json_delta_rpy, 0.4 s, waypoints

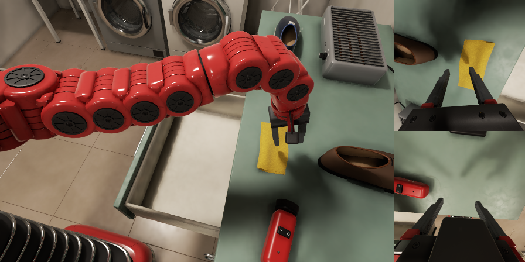R 667 89 292, 0 0 -100, 0 -100 0, 80. L 669 514 231, 29 5 -96, -93 -22 -29, 48. Camera 522 161 770, -15 51 -85, 97 25 -2

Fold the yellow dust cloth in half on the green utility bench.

{"right": {"position": {"x": 0.1, "y": 0.1, "z": -0.3}}, "left": {"position": {"x": -16.8, "y": -34.9, "z": 2.6}, "rotation": {"roll": -4.5, "pitch": 9.2, "yaw": 32.1}, "grip": 0.81}}
